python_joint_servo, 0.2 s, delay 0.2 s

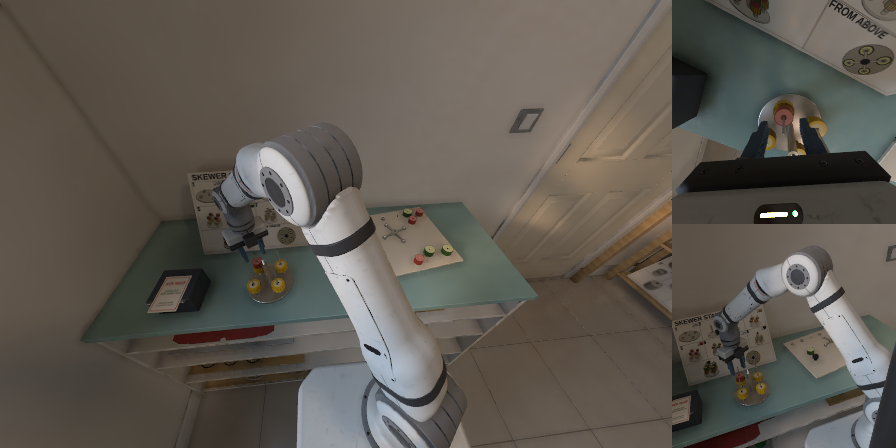R joints -41 30 98 0 52 9, 475 360 114, 0 0 -100, 52 -85 0, 44. Torso joints 455. Base. Camera 6 143 671, 72 -6 -69, -9 -100 0
arm.servo_j([-0.715, 0.522, 1.703, 0.000, 0.913, 0.164])
arm.gripper.move(0.044)
torso.move(0.455)
base.move(0.000, 0.000, 0.000)

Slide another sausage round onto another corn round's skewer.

arm.servo_j([-0.632, 0.394, 1.778, -0.001, 0.971, 0.219])
arm.gripper.move(0.058)
